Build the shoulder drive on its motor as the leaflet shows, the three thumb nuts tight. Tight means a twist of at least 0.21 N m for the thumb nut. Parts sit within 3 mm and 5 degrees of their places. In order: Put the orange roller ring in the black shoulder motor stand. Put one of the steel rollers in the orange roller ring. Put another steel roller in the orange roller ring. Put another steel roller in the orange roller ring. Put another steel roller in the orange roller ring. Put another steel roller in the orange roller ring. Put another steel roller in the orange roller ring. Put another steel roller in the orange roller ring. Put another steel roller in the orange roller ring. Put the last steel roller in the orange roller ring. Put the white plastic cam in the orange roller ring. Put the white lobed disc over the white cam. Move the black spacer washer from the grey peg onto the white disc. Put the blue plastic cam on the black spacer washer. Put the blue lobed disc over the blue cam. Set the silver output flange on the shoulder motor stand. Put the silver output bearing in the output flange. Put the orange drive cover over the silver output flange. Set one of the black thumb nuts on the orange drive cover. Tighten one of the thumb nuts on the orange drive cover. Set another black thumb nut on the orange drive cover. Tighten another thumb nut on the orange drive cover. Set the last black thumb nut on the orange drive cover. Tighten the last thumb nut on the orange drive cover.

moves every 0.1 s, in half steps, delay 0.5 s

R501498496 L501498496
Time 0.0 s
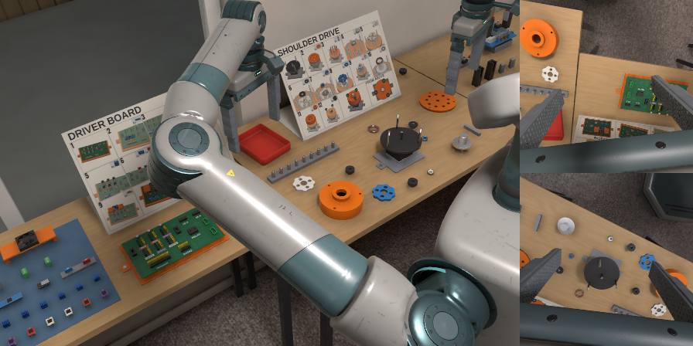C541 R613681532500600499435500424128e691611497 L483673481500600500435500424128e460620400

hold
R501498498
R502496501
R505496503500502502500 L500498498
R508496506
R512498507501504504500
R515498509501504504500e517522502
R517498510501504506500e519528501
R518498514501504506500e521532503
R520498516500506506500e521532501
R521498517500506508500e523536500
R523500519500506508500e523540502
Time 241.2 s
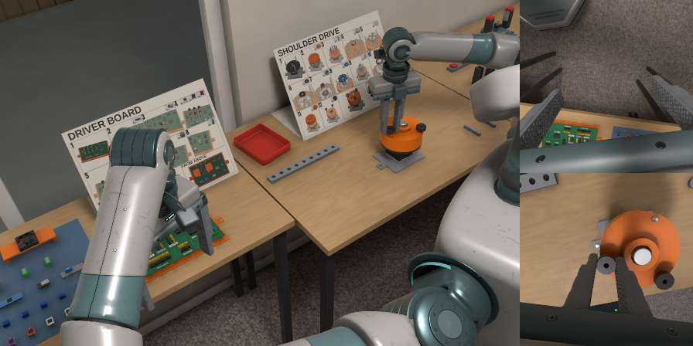C541 R575728546500600500600500498027e658673539 L450673386500600500435500424128e447636306

R500498498502652501500
R498498499500652502500
R498498499500652502500
R498498499502652501500e496500501
R498498500502652501500
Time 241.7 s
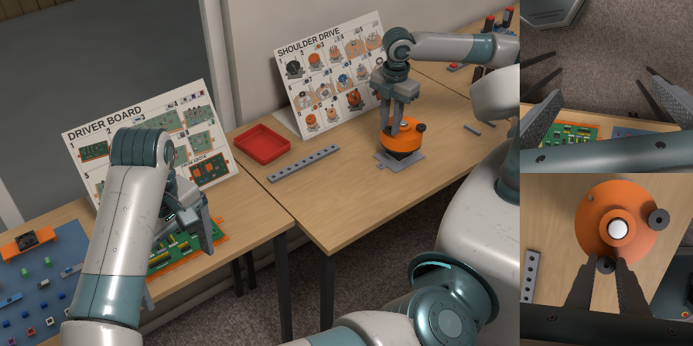C541 R575728546501600500549499413027e658673539 L450673386500600500435500424128e447635306

R498498500502652501500
R500498500502654501500
R500498500502654501500
R500498500502654501500e500496502
R500498500502652501500
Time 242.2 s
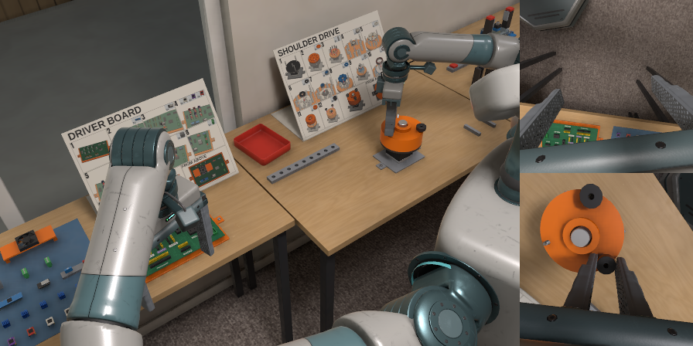C541 R575728546501600499451500413027e658673539 L450673386500600500435500424128e447635306

R500498500502652501500
R500498500500652502500
R500498500500652502500
R500498500500638502500
R500498500502618501510
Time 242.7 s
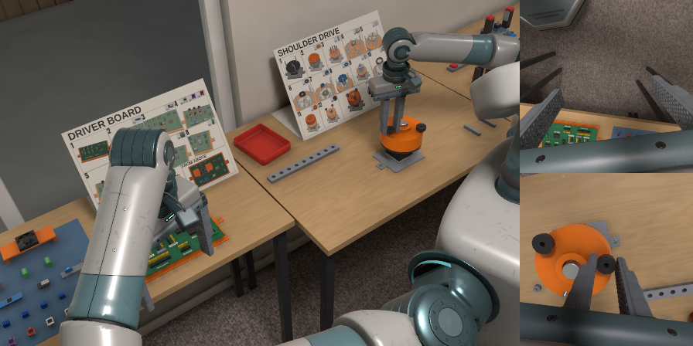C541 R575728546500600500400500498027e658673539 L450673386500600500435500424128e447636306

R500498500502582501506
hold
hold
R501498498500504500500
R501498498500480500500
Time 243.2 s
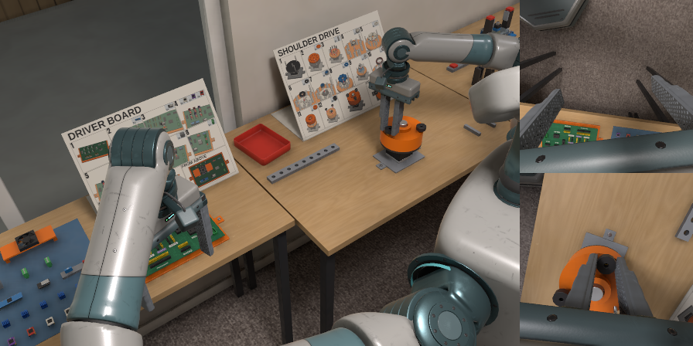C541 R575728546501600500444501583027e658673539 L450673386500600500435500424128e447636307

R501498498500450500500
R501498498500412500500
R501498498500382500500
R502498500500362500500e500496500
R502498500500354498500
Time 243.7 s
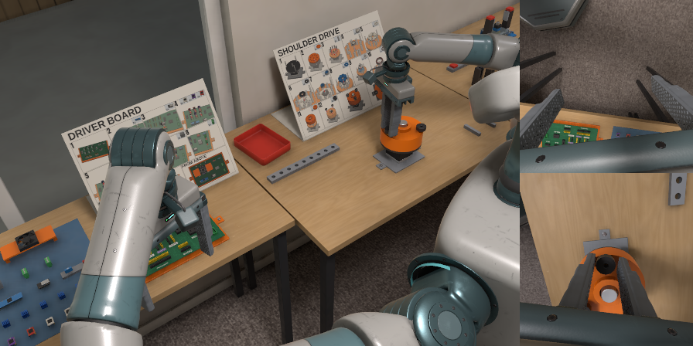C541 R575728546500600500469500595033e658674539 L450673386500600500435500424128e447636307

R502498500500350498500
R500498498500348498500
R500498498500348500500
R500498498500348500500
R501498498500348500500e496496501
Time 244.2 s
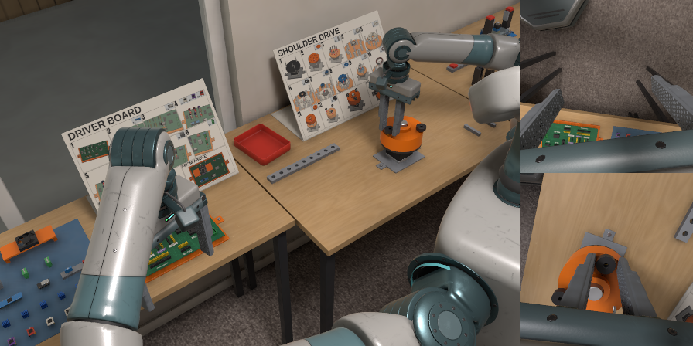C541 R575728546500600500417500556033e659673539 L450673386500600500435500424128e447636306

R501498498500348500500
R502498500502348500500
R502498500502348500500
R502498500501346498500
R501498498501346498500
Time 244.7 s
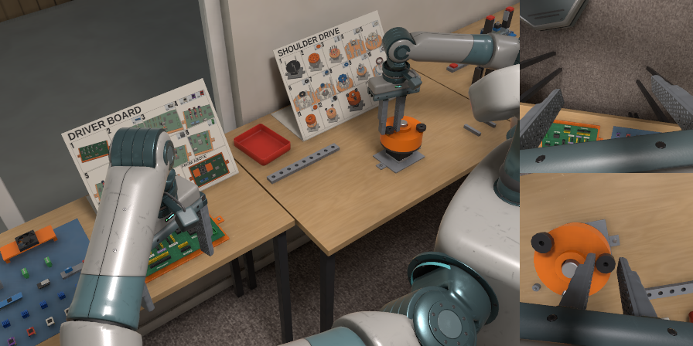C541 R575728546500600500409500458033e658673539 L450673386500600500435500424128e447636306

R501498498500348498500
R501498498500348500500
R502498500500348500500e496496501
R502498500500348500500
R500498500502348500500
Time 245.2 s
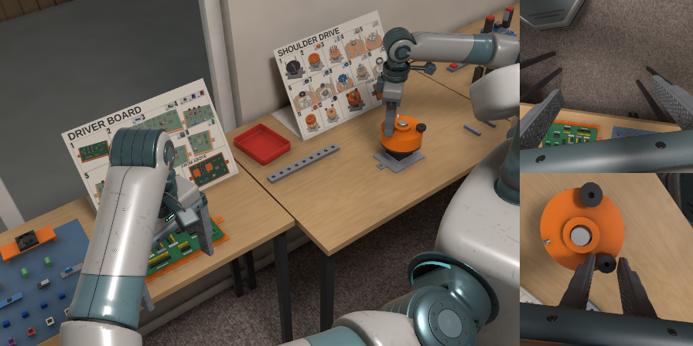C541 R575728546500600500490500401033e658673539 L450673386500600500435500424128e447635306

R501498498500348500500
R501498498500348500500
R501498498500348498500
R501498498502348500500e494498501
R500498498502348500500
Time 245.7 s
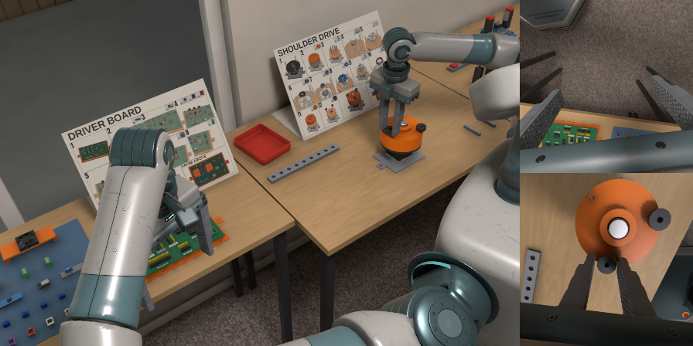C541 R575728546500600500580500440033e659673539 L450673386500600500435500424128e447635306

R500496498500348500500
R502496500500358500500
R502498500500376500487
R502498500500410500500
hold
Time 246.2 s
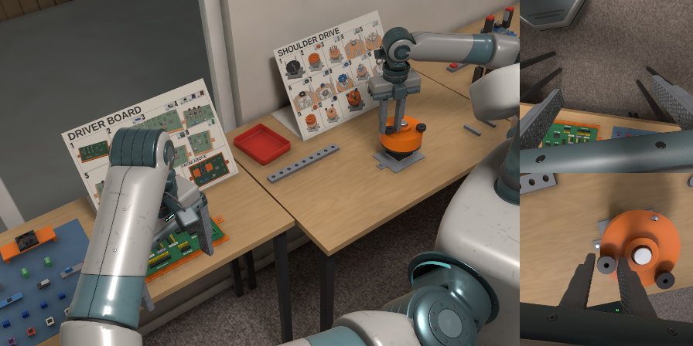C541 R575728546500600500593500538033e659673539 L450673386500600500435500424128e447635306

hold
R501500498500492500492
hold
hold
hold
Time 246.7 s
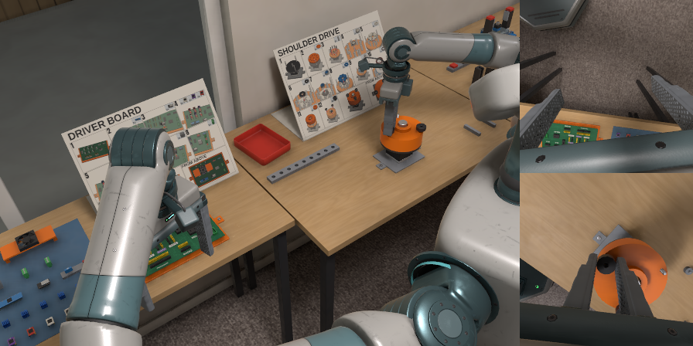C541 R575728546500600500533500594027e659673539 L450673386500600500435500424128e447635306

R502500500500528500500
R502500500500558500500
R502500500500596500500e494498501
R501500498500624500500
R501500498500640500500
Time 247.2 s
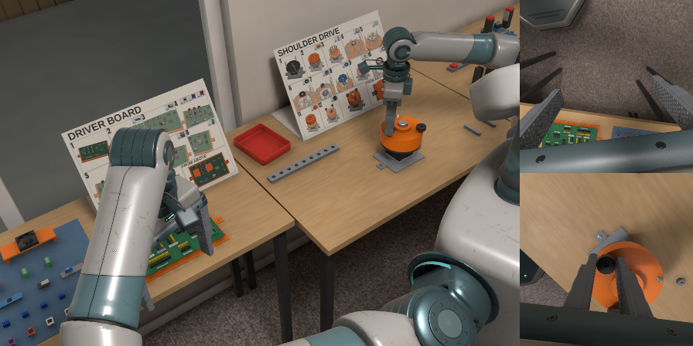C541 R575728546500600500527500596027e659673539 L450673386500600500435500424128e447635306

R501500498500648502500
R501500498500650502500
R500500498500652502500
R500500498500652502500e499496502
R500500498500652502500
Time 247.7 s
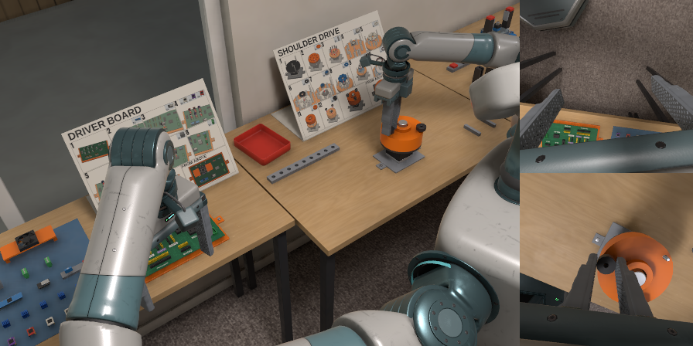C541 R575728546500600500577500563027e658672539 L450673386500600500435500424128e447635306

R500500498500652502500
R500500498500654502500
R500500498500654502500
R500500498501652504500
R498500499501652504500
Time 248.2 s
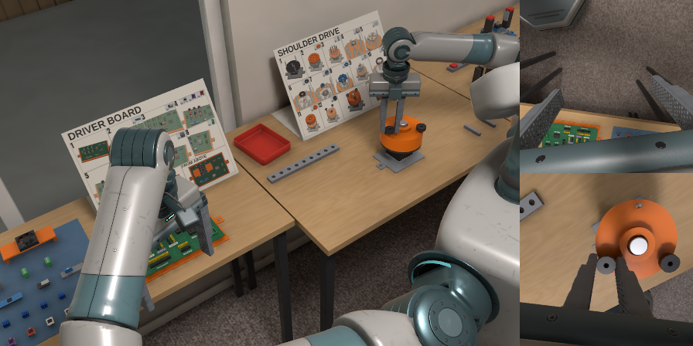C541 R575728546501600500594500467027e658672539 L450673386500600500435500424128e447636306

R498500499503652503500
R498500499502652501500
R498500499502652501500e494500501
R498500500500652502500
R498500500500652502500
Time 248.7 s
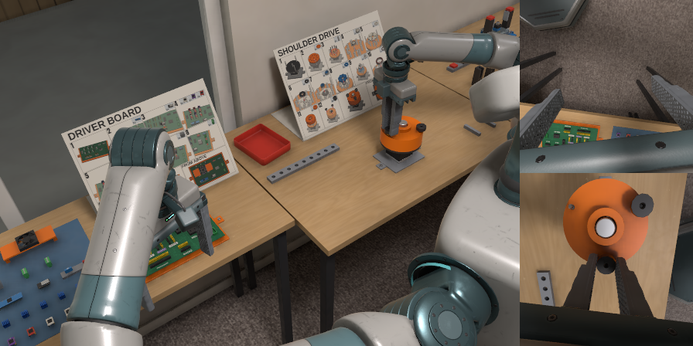C541 R575728546500600500520500402027e659673539 L450673386500600500435500424128e447636307

R498500500500654502500
R498500500502654501500
R498500500502654501500
R498500500502652501500e496500501
R498500500502652501500
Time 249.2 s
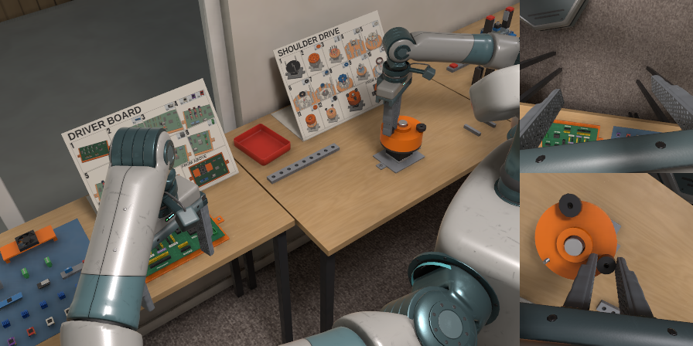C541 R575728546501600500426500432027e658673539 L450673386500600500435500424128e447635306

R500500500502652501500
R500500500502652501500
R500500500500638502500
R500500500500618502510
R500498500502580501506
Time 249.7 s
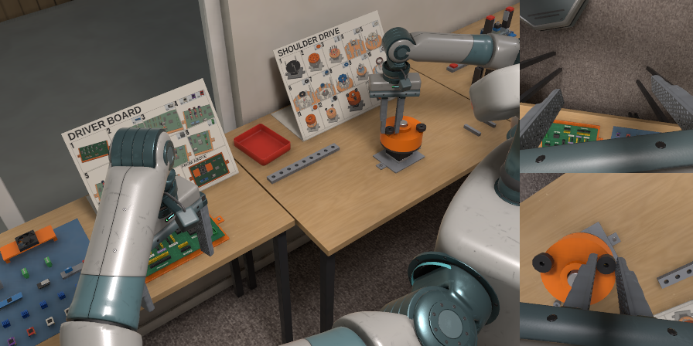C541 R575728546501600500404501529027e658673539 L450673386500600500435500424128e447635306

R500498500502546501500
hold
R502498500500504502500
R502498500500478502500
R501498498500450500500e502492501
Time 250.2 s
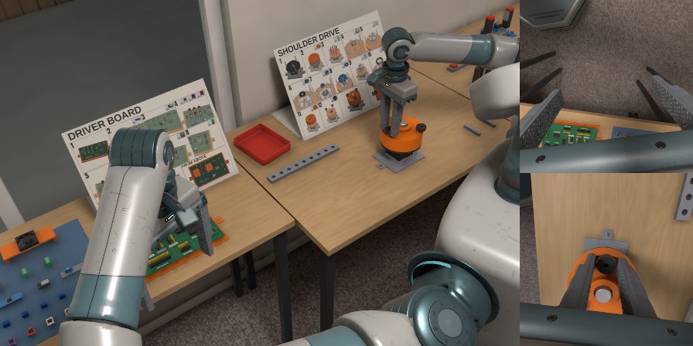C541 R575728546501600500461501592033e658674539 L450673386500600500435500424128e447635306

R501498498500412500500
R500498498500382500500
R502498500500362498500
R502498500500354498500
R501498498500350498500
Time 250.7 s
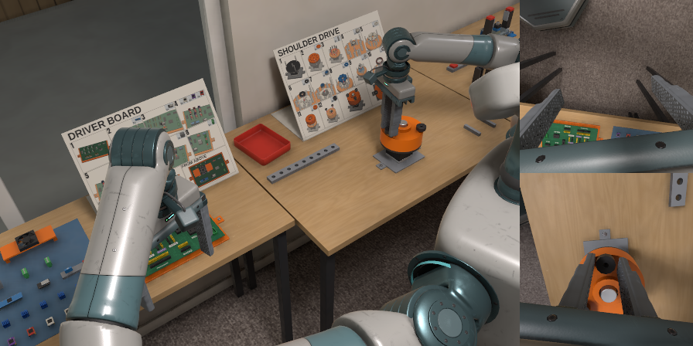C541 R575728546500600500461500592033e659674539 L450673386500600500435500424128e447635306

R501498498500348500500
R501498498500348500500
R501498498500348500500
R501498498502348500500e496496501
R500498498502348500500
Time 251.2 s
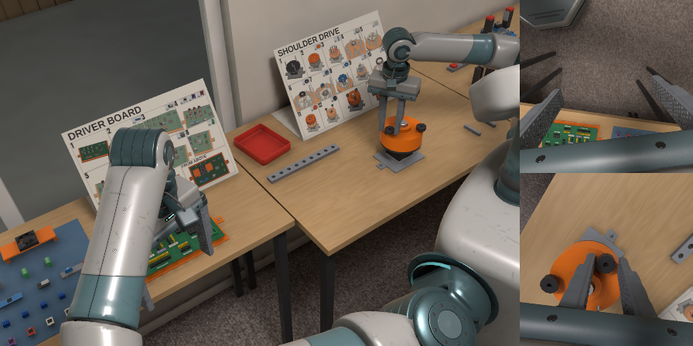C541 R575728546500600500404500528033e658673539 L450673386500600500435500424128e447636306

R500498500502348500500
R502498500500348498500
R502498500500348498500
R501498498500348498500
R501498498500348500500
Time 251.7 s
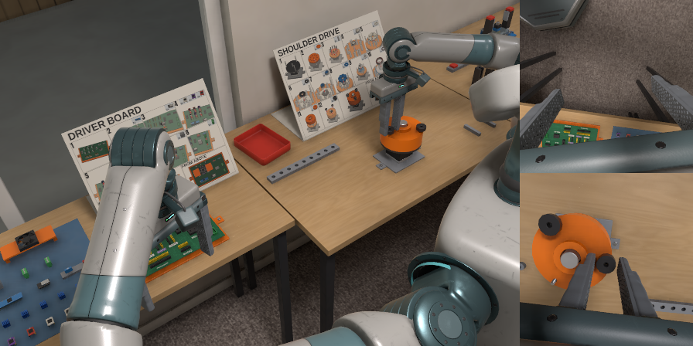C541 R575728546500600500426500432033e659673539 L450673386500600500435500424128e447635306

R501498498502346500500e494496501
R501498498502346500500
R500498500502348500500
R502498500500348500500
R502498500500348498500
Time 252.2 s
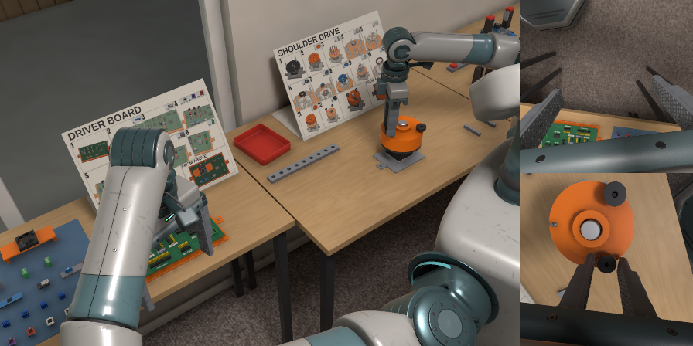C541 R575728546500600500520500402033e658673539 L450673386500600500435500424128e447635306

R501498498500348498500
R501498498500348500500
R500498498500348500500
R500498498500348500500e496496501
R501498498500348500500
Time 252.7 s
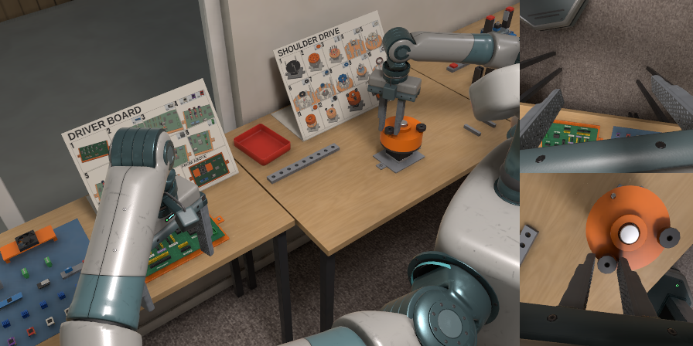C541 R575728546500600500595500467033e659673539 L450673386500600500435500424128e447635306

R502498500500358500500
R502498500500378500487
R502498500500412500500
R500498498500448500500
hold
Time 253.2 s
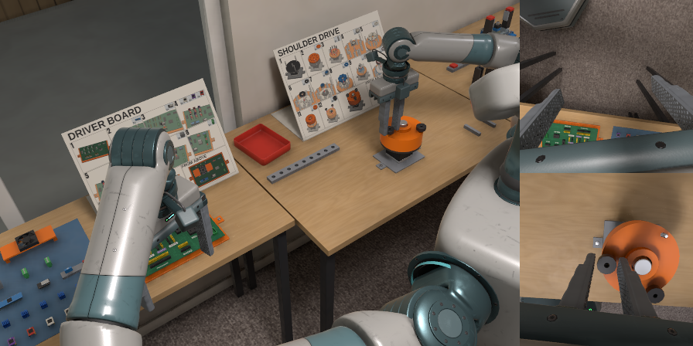C541 R575728546500600500577500564033e658672539 L450673386500600500435500424128e447635306

R500498500500492500492
hold
hold
hold
R502498500500528500490
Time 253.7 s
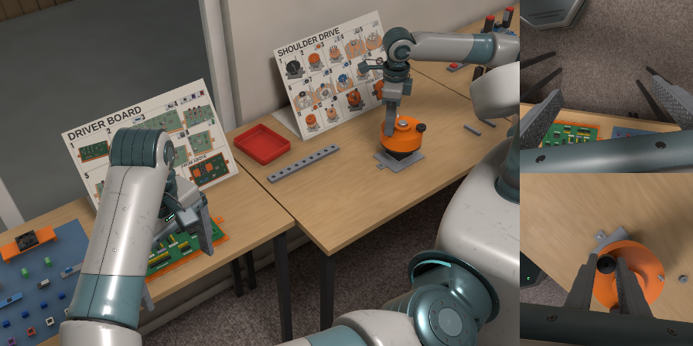C541 R575728546500600500528500596027e659672539 L450673386500600500435500424128e447635306

R502498500502558500500
R502498500502596500500
R500498498500624502500
R500498498502640501500e499496502
R500498498502648501500
R500498498500652502500
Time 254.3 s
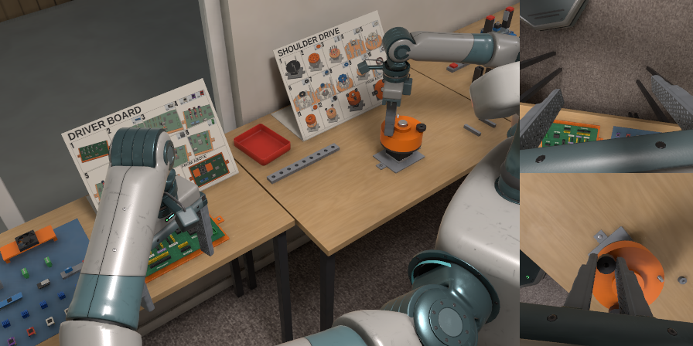C541 R575728546500600500538500593026e658673539 L450673386500600500435500424128e447635306

R500498498500652502500
R500498498500652502500
R500498498500652502500
R500498498500654502500
R500498498500654502500
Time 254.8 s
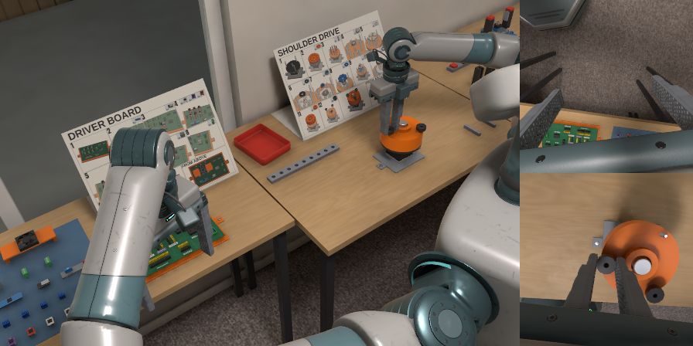C541 R575728546500600500596500528026e659672539 L450673386500600500435500424128e447636306

R500498498500654502500
R500498498502652501500e496498501
R498498499502652501500
R498498499502652501500
R498498499502652501500
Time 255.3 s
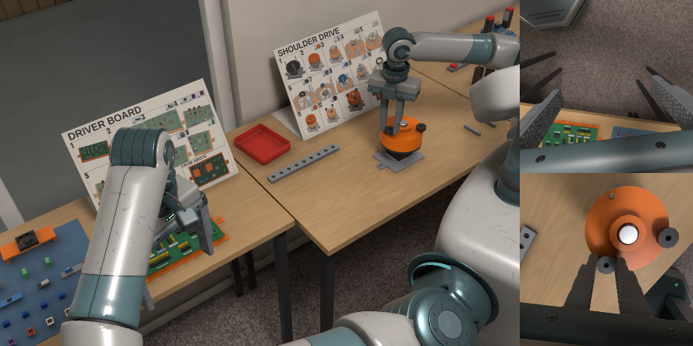C541 R575728546501600500573499431026e658673539 L450673386500600500435500424128e447636306

R498498499502654501500
R498498500502654501500
R498498500502648501500
R498498500502626501500e498496500
R498498500502600501500
